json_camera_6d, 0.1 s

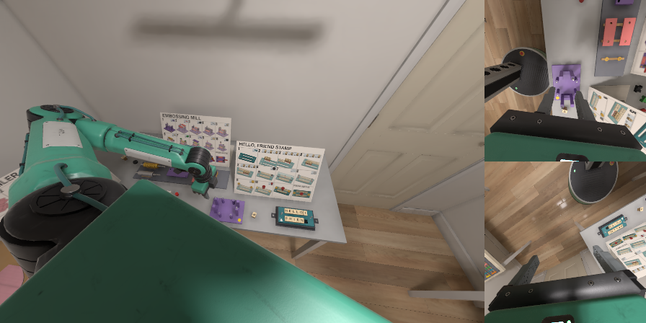R 529 175 281, 0 62 78, -88 -38 30, 110. L -139 126 681, 1 61 79, 33 -75 58, 40. Base. Head 29 52. Camera 824, 0 -62 -78
{"right": {"position": [0.529, 0.175, 0.281], "rotation": [-0.480, 0.688, -0.545, -0.877, -0.377, 0.297], "gripper": 0.110}, "left": {"position": [-0.139, 0.126, 0.681], "rotation": [-0.945, -0.252, 0.208, 0.327, -0.748, 0.577], "gripper": 0.040}, "base": [0.000, 0.000, 0.000], "head": [0.501, 0.900]}

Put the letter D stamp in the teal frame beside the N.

{"right": {"position": [0.529, 0.175, 0.281], "rotation": [-0.480, 0.688, -0.545, -0.877, -0.377, 0.297], "gripper": 0.110}, "left": {"position": [-0.191, 0.121, 0.681], "rotation": [-0.936, -0.277, 0.217, 0.352, -0.739, 0.575], "gripper": 0.040}, "base": [0.000, 0.000, 0.000], "head": [0.500, 0.900]}
